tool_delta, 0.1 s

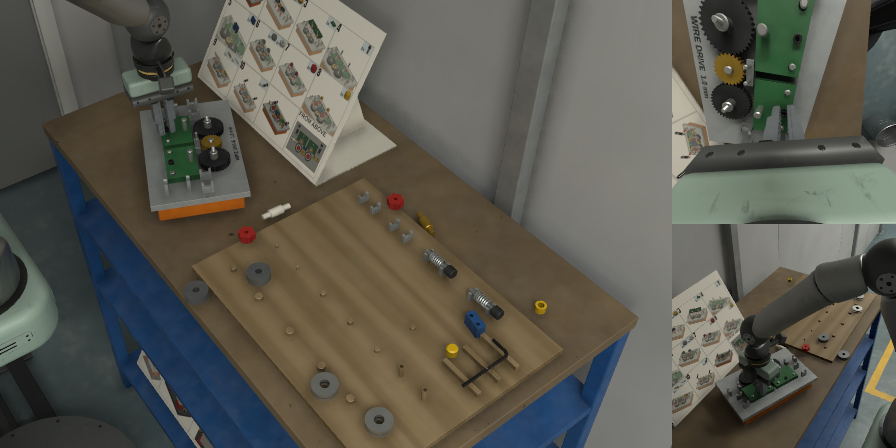R -306 965 1219, 0 100 -1, -89 0 -46, 9. Base. Camera 1040, 0 71 71, 100 0 0

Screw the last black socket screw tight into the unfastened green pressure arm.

R500500501500500559491 B500500500
